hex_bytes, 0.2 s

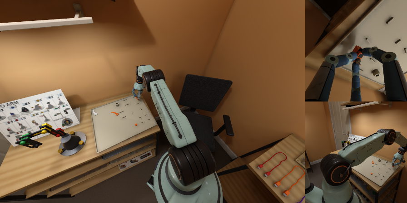R -142 693 690, -18 97 -19, -67 -26 -69, 20, tips 0 -6 145, 21 11 146, -21 11 146. Base. Head -48 48. Camera 1553, 0 74 67, 100 0 0

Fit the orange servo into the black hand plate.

7F786C694800800800F75800800800800800800800800800800800800800800
